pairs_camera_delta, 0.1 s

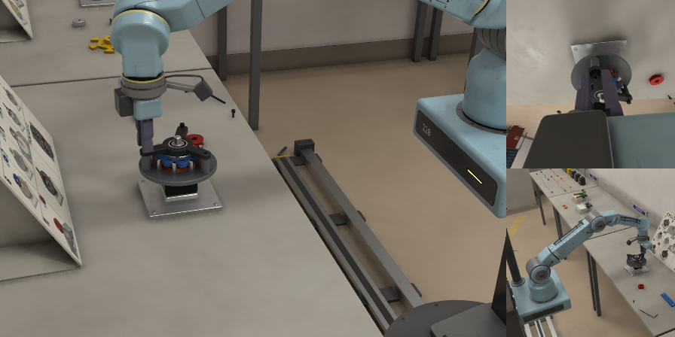R -168 -40 1329, -2 87 49, -40 -46 79, 15. Base. Camera 743, 2 -87 -49

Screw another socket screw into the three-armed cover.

position x=+2 y=-1 z=+0 rotation rx=+0.4 ry=-15.6 rz=-8.9 | base forward=+0 left=+0 turn_left=+0.0
